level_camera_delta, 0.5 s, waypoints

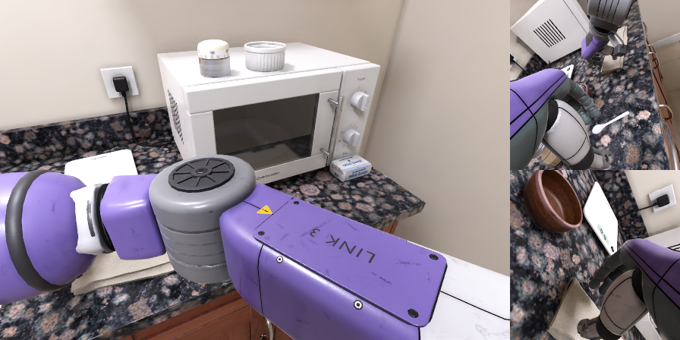R -297 364 282, 41 88 23, -34 -8 94, 42, tips 15 18 124, 21 75 126, 4 76 125, -12 76 121. L -534 260 95, 4 100 5, -64 7 -76, 44, tips 15 -17 124, 21 -77 125, 4 -76 126, -13 -77 122. Camera 413, 0 56 83, 100 0 0

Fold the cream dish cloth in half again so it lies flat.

R500525501496500499501t500499500i500499500m500500500r500500500 L500500500500500500499t500500500i500500500r500500500
